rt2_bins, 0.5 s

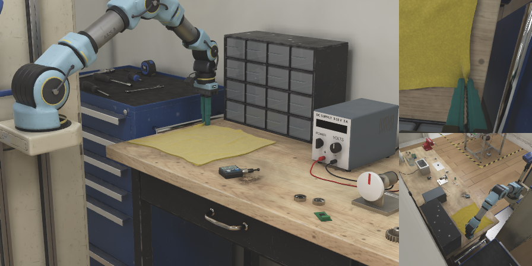R 813 -38 915, 1 0 -100, -3 100 0, 3. Camera -634 -1681 1501, 63 73 -28, 76 -65 -1

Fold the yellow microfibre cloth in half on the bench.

0 129 115 158 129 128 128 244
